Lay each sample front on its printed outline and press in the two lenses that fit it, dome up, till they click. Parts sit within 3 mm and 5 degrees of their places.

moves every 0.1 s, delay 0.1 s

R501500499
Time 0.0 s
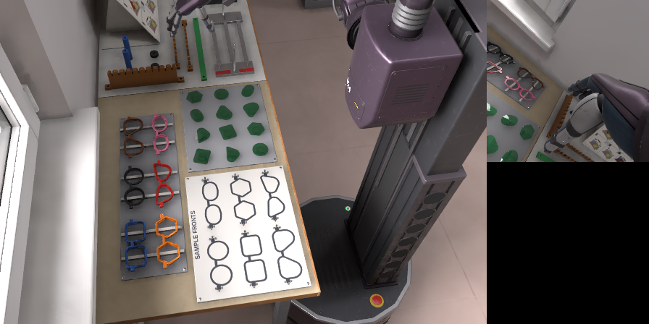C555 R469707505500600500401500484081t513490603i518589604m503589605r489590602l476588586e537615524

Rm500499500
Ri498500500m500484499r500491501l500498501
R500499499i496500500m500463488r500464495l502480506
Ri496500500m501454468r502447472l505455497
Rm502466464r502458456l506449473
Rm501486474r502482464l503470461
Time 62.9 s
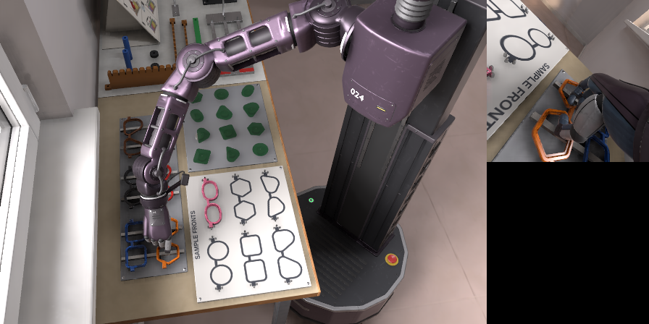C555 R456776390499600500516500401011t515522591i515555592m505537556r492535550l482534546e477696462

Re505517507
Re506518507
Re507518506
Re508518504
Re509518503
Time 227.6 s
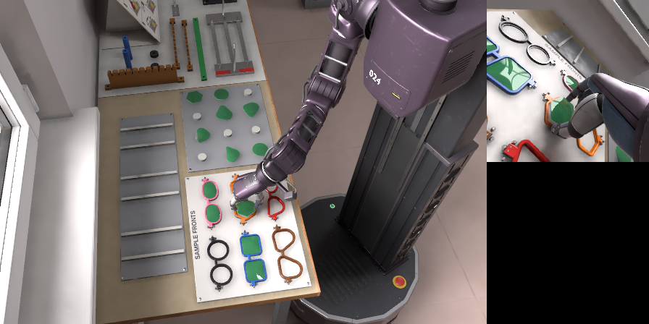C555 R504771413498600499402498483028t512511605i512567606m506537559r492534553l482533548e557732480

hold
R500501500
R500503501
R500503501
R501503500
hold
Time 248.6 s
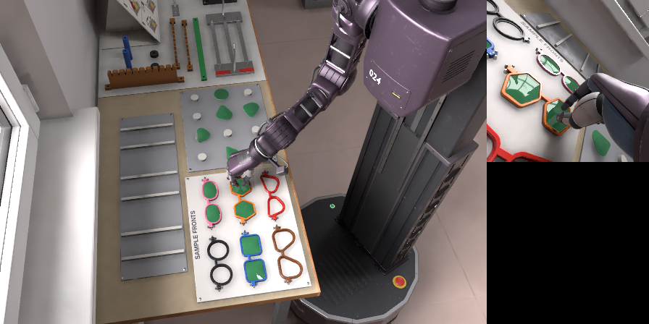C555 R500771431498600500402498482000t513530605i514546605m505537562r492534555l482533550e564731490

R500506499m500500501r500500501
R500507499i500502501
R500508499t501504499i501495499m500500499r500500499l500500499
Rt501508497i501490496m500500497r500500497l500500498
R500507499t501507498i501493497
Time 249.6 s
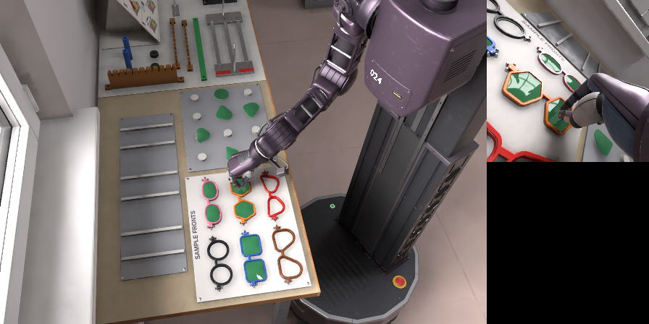C555 R500772431498600500402498482000t512534604i514543605m506537557r492534551l482534546e564731490

R500505500m500500501
Rr500500501l500500501
Rt500499500i499501500m500500502
Rt501501500i500499500
Rt501503499i501497499m500500499
Rt501507498i501494498m500500498r500501498l500500498
Rm500500497r500500498
R500504499t501506498i501495498
R499501499t500503499i500498499m500500501r500500501l501500501
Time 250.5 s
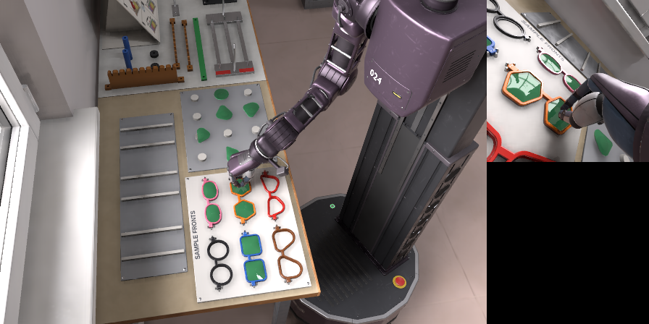C555 R501772431498600500402498482000t513534603i514543604m506537556r492534550l482534545e564731490

R499497499t500497500i499504500r500500502l501500503
R499493499t500494501i499508501m500500505l500499503
R500491499t500494501i499507501m500500502r500500502
R500493499m500500502l500500501
Rm500500502r500500502l500500502
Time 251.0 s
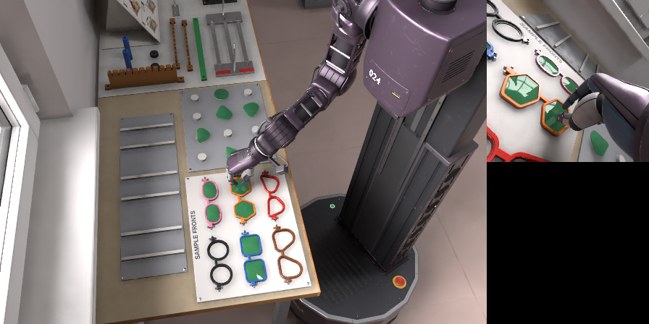C555 R500769431498600500402498482003t512528604i513551605m506537560r492534553l482533548e564731490

R500500500
Rr500500502
Rm500500501r500499502
R501500499
R501500500t500493500i499506500
R499498505t500483500i499517500
R498496511
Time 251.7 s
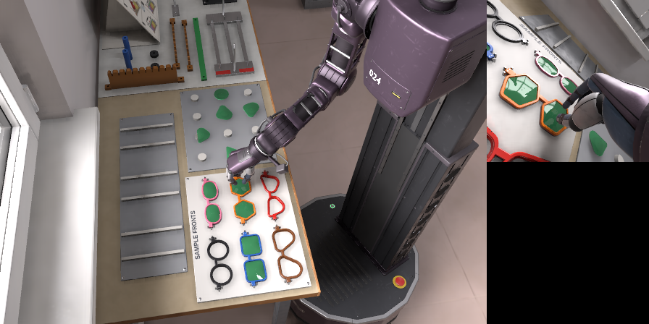C555 R500769431498600500402498482006t512526604i513552605m506537562r492533556l482533550e564731490

R498495516i500510500
R498494521500502500500
R497495529500506500500
R495498535500509500500
R495503534500508500500
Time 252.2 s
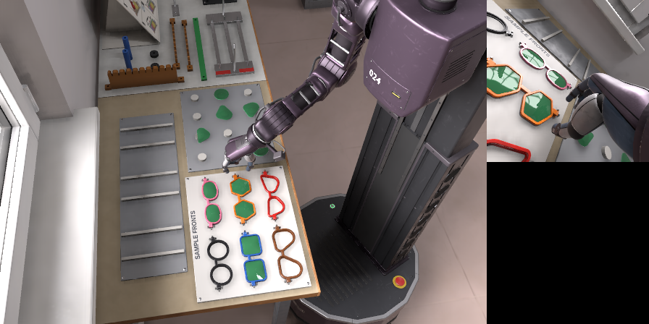C555 R498767443498600500401498488029t512511604i512568605m506537562r492533556l482533550e566728500

R495507529500505500500
R496508522
R497507516500501500500e499494514
R498505511
R498503507
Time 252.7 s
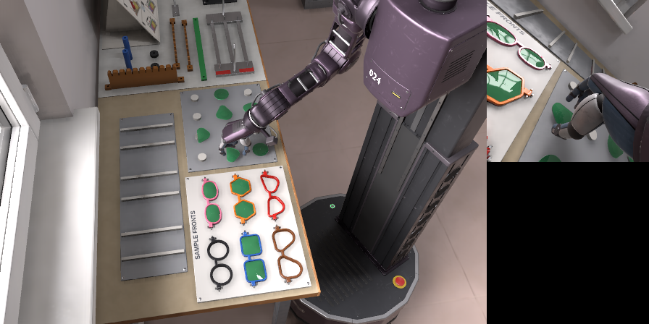C555 R496770455498600500400498494029t512511604i512568605m506537562r492533556l482533550e567725506

R499502504
hold
hold
hold
R500502499
R500505498501500500500
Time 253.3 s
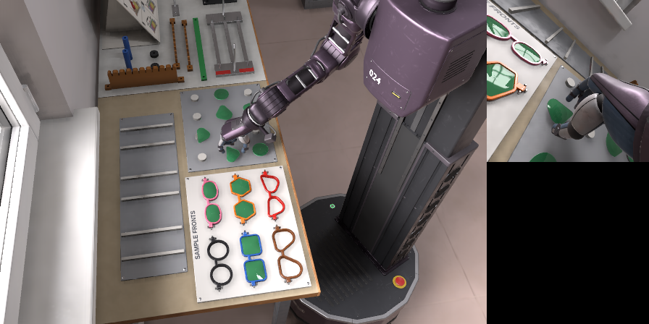C555 R495771457498600500400498494029t512511604i512568605m506537562r492533556l482533550e567724508

R500506498
R500506498
R501505499
R501503499
hold
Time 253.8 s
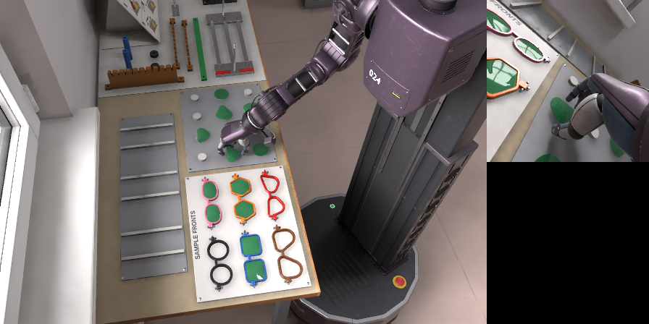C555 R495773457498600501400498494029t512511604i512568605m506537562r492533556l482533550e567725507

hold
R500500499t500506500i500495500
hold
Rt500505500i500495500
Rt500504500i500494500
Rt500501500i500497500
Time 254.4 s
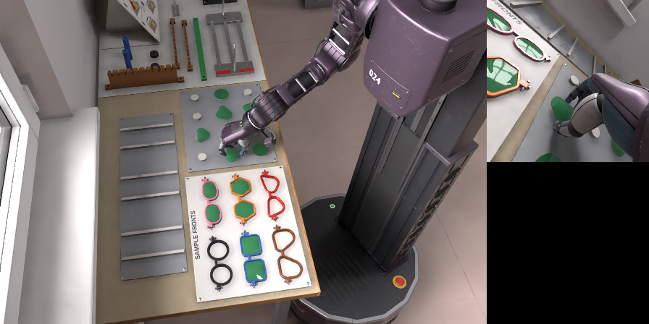C555 R495774457498600501400498494021t512516604i512562606m506537562r492533556l482533550e567725507

Rt501502499i501496499m500500499r500501499l500500499
Ri501497499m500500498r500500498
Rt500505499i500496499m500500498r500500498l500500498
Rt500505500m500500498r500500498
hold
hold
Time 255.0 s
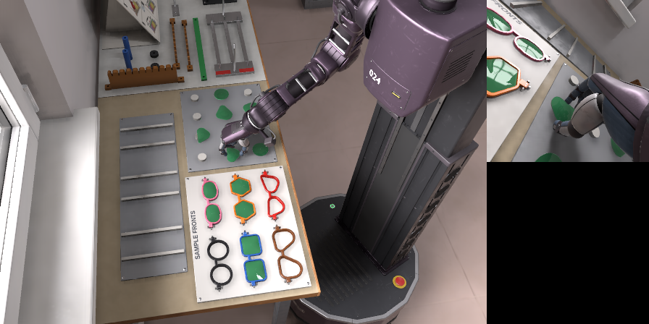C555 R495774457498600501400498494021t513516604i512561605m506537560r492534554l482533548e567725507

R500498499
R500496499
R500494499
R501492498
R505492495
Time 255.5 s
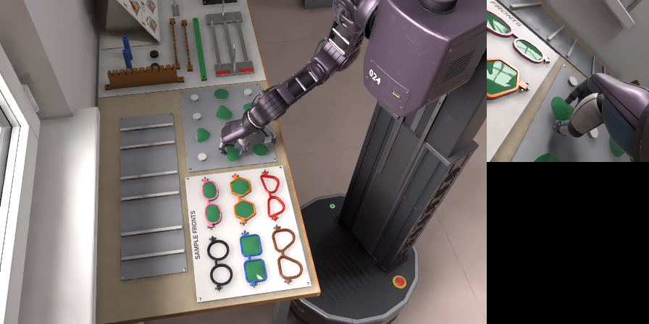C555 R495772457498600500400498494021t513516604i512561605m506537559r492534553l482533548e567725507

R509492491
R514493486
R518493481500497500500
R524496475500491500500
R530499471500486500500
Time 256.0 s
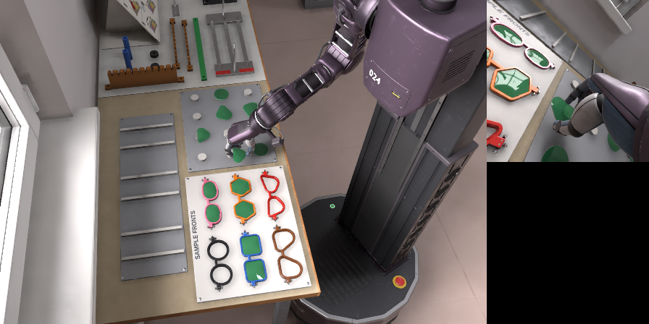C555 R502768451498600500400498491021t513516604i512561605m506537559r492534553l482533548e572726504

R531500471500484500500e506498503
R529501473500485499500
R523503477500490499500
R519505482499495499500
R514506487
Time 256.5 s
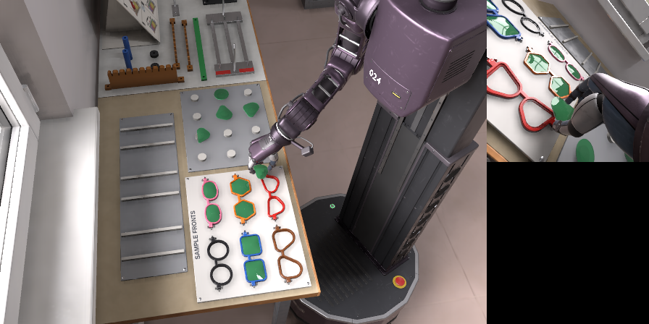C555 R516769438499600500405499469021t513516604i512561605m506537559r492534553l482533548e576726503

R511505491500499500500t499504500i501496500m500500499r500501499l500501499
R508504494
R506504495
hold
hold
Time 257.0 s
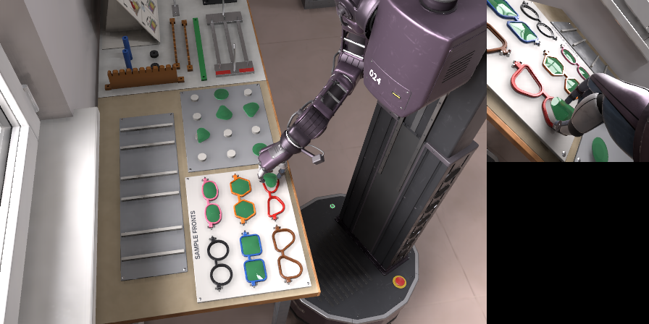C555 R521771435499600500405499468021t512516605i513561606m506537559r492535552l482534547e579726501

hold
R500501499500502499500
R500502498500504499500
R500503498500504499500
R500503499500502500500
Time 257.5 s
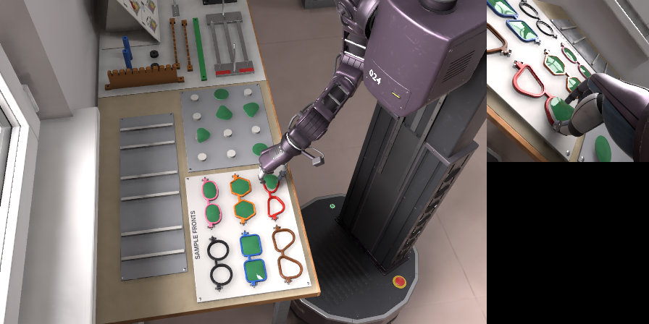C555 R521772434500600500404500472021t512516605i513561606m506537559r492535552l482534547e580726499

hold
hold
Rt501504499
hold
hold
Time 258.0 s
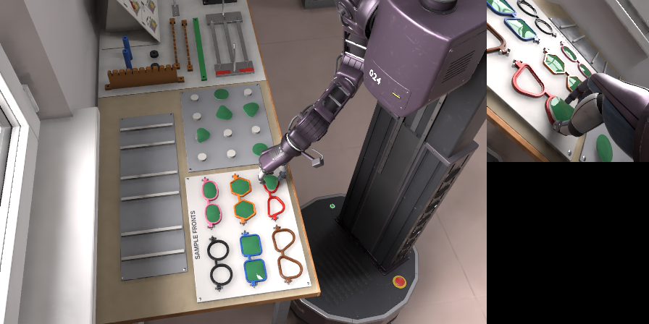C555 R521772434500600500404500472021t512516605i513562606m506537559r492535552l482534547e580726499

R499500498
hold
R499499498
hold
hold
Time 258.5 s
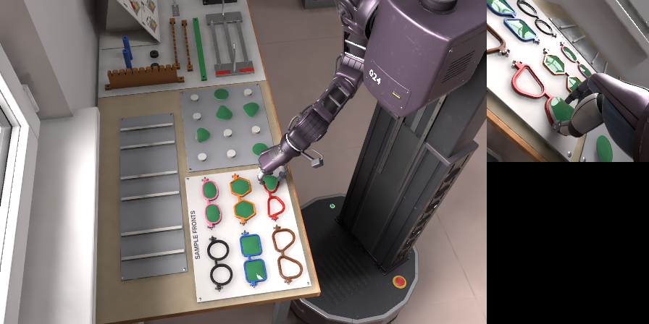C555 R521772434500600500404500472021t512516604i513562606m506537559r492535552l482534547e579726499

hold
R500501499500498500500
R501501499500497500500
hold
R500500499
hold
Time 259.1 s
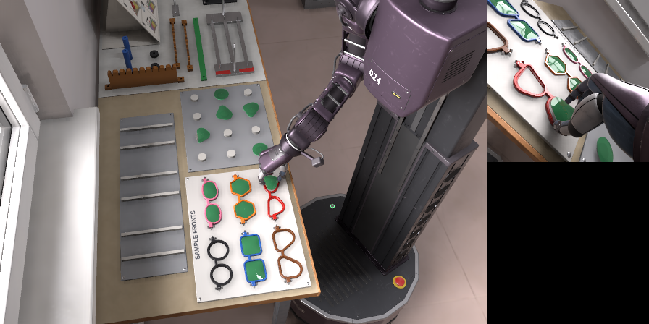C555 R521772434500600500405500469021t512516604i513562606m506537559r492535552l482534547e579726500

hold
Rt501502500i500498500
Rt500499500i500499500
Rt500498500i500502500
Rt499497500i500503500
Ri500503500
Rt500499500i500503500m500500501r500500501l500500501
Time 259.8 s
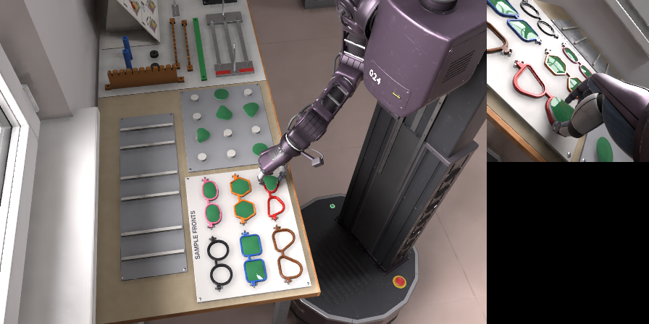C555 R521772434500600499405500469024t512514604i513564606m506537559r492535552l482534547e579726500

Ri500501500m500500502r500500502
Rm500500503r500499502l500499502
Rr500499502
Rl501499502
hold
Rm500500501l500500501
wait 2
R499498499
R497496498
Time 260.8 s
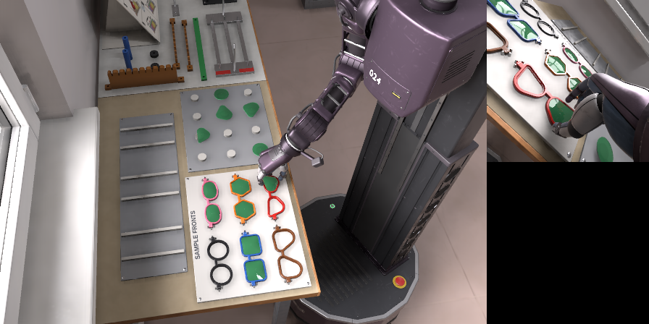C555 R521772434500600499405500469026t512513604i513566606m506537562r492534555l482533550e579726500

hold
hold
hold
Rt500505500i500494500
hold
Rt500505500i500493500
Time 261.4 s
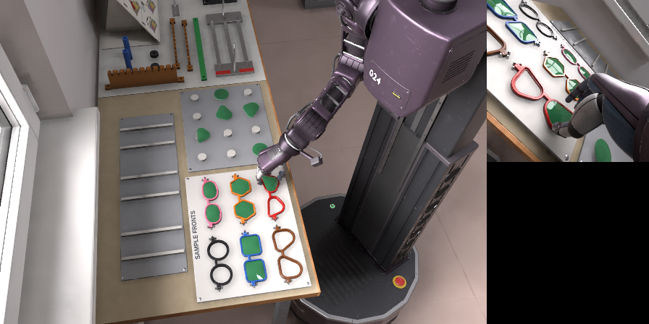C555 R520771434500600499405500469024t512514604i513564606m506537562r492534555l482533550e578727500

Rt500504500i500493500
Rt500504500i500493500
Rt500504500i500493500
Rt500505500i501493500
Rt500505500i501494500
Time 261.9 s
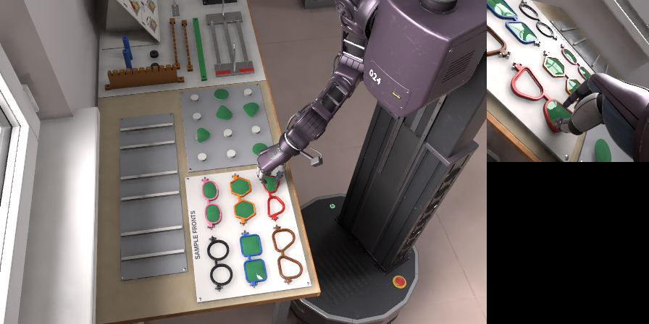C555 R520771434500600499405500469010t512521605i513552606m506537562r492534555l482533550e578727500

Rt500505500
Rt500505500
Rt500505500
R500502499t500501499i500498499
R500504499t500503500i500500499
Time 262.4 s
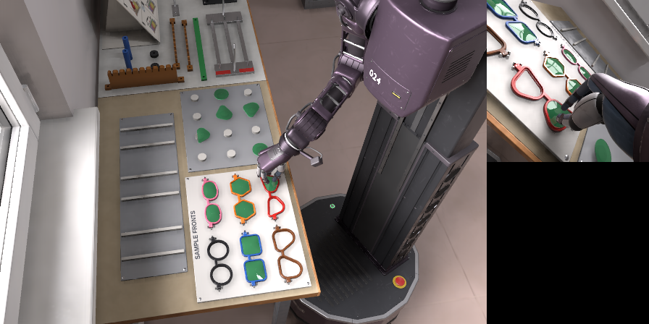C555 R520771434500600499405500469001t513528605i514547606m506537562r492534555l482533550e578727500

R500506499i500501500
R500506499
R500507499t500502500
Rt501502500
Rt501502500
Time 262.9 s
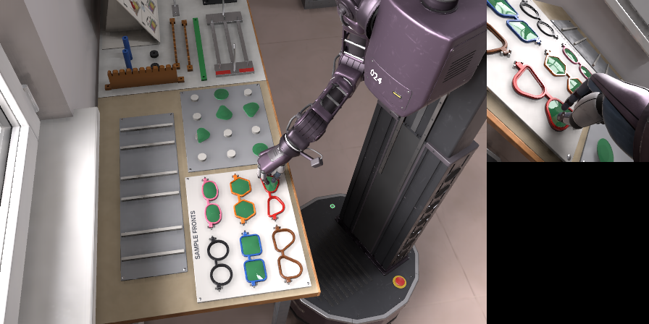C555 R521772434500600499405499469000t512531605i514548606m506537562r492534555l482533550e578727499

Ri500499500
hold
R499505500
Rt502503499
hold
R499504500
Ri500500499
R499504499
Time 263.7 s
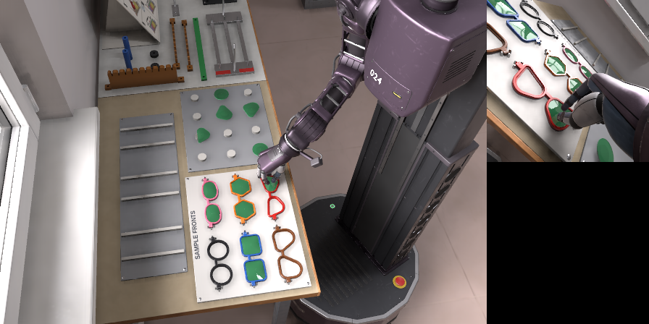C555 R521772434500600499405500469000t512530605i514547606m506537562r492534555l482533550e578727500

Rt502504499
R499505499
Ri500500501
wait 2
Rt502504500
R499502499t501500500i499506500
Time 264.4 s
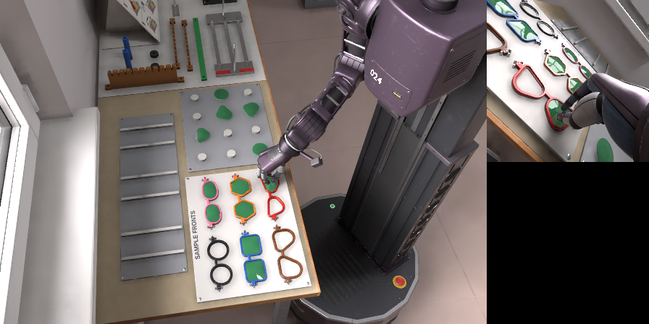C555 R520772434500600499405500469000t513530605i514546606m506537562r492534555l482533550e578727500

R500499499i499507500
R500495499t501499499i499504499
R500491499t500498500i500501500
R500492499t499497500
R500496499
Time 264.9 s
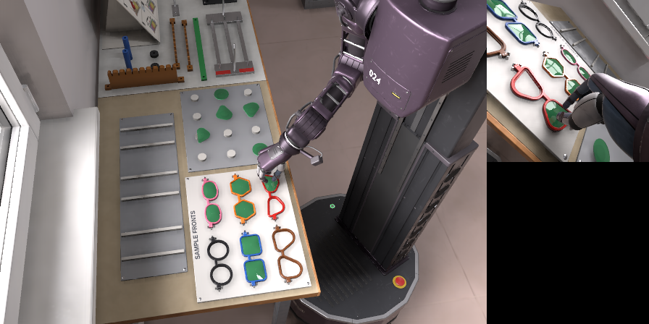C555 R520770434500600499405500469003t513529604i513552605m506537562r492534555l482533550e578727500

R500499499
hold
hold
R499498504t500488500i500511500
R498496509t500479500i500521500
R496495516500499500500
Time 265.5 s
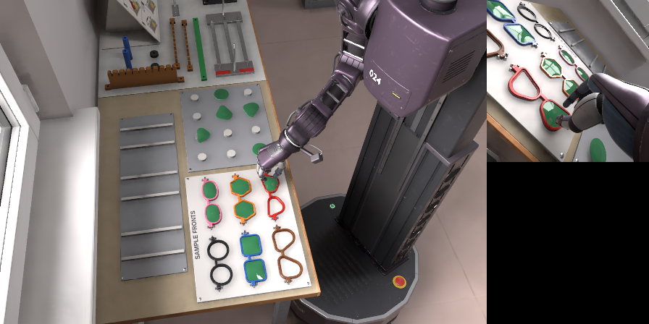C555 R520769435500600500405500469013t513521605i513558606m506537562r492534555l482533550e578726500

R495495521500497500500
R494496524500492501500
R494498525500487501500
R495499524500485501500
R497500523500486501500
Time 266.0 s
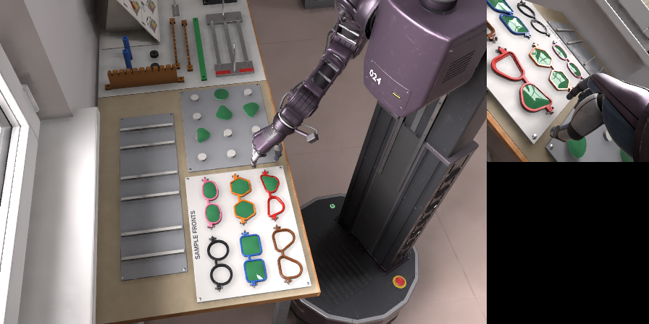C555 R517767447499600499410499457036t513507604i513572605m506537562r492534555l482533550e573720514

R497503523501488501500
R496506523500492501500
R495507521500496500500
R497506516
R498506511
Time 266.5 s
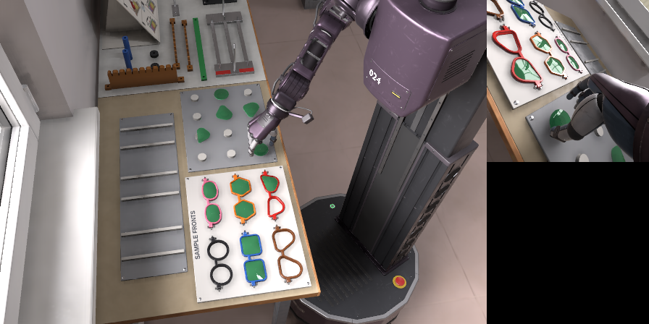C555 R515769459498600499418498443036t513506604i513572605m506537562r492534555l482533550e566708530

R498505508
hold
hold
R500500499
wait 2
R500503499
R501506499500501500500
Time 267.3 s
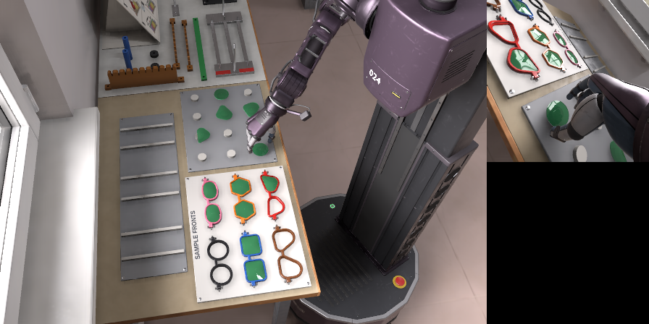C555 R514771462498600499417498444036t513506604i513572605m506537562r492534555l482533550e566706532

R500506499
R500505498501501500500
R500504498
R500503499500501500500
R499502499e498499501
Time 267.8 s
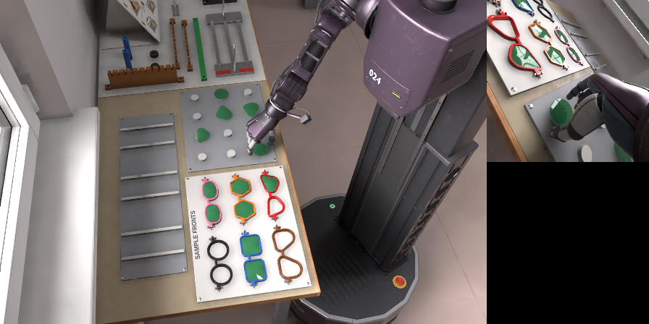C555 R514773461498600500417498445036t513506604i513572605m506537562r492534555l482533550e567708530

hold
hold
hold
Rt500506500i500496500
hold
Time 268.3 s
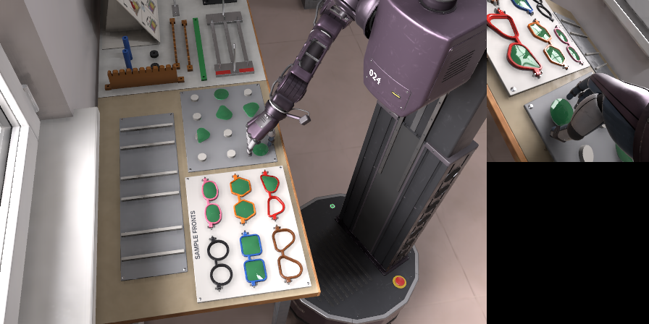C555 R514774461498600499416498445034t513508604i513572606m506537562r492534555l482533550e567708530

Rt500505500i500496500
Rt500504500i500495500
Rt500504500i500495500
Rt499500500i500499500
Rt500502500i500498500m500500499r500500499l500500499
Rt500504500i500497500m500500498r500500498l500500498
Rm500500497
hold
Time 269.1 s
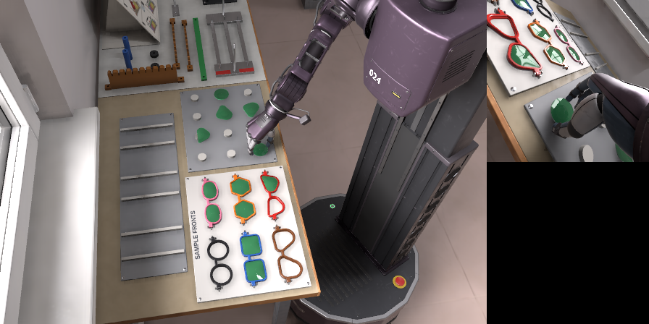C555 R514774461498600499416498445027t513513605i513567606m506537560r492534553l482533549e567708530

Ri500496499r499501499l500501499
hold
R500499499
R501498499
R501496499
R500493498
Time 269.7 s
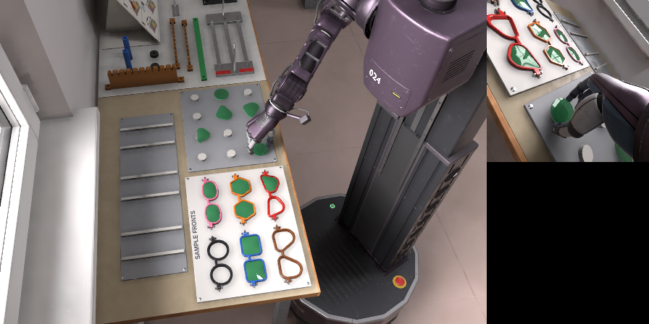C555 R514773462498600499416498445027t512512605i513567605m506537559r491535552l482534548e567707530

R499491495
R498491492
R497491486
R494492479
R491494470
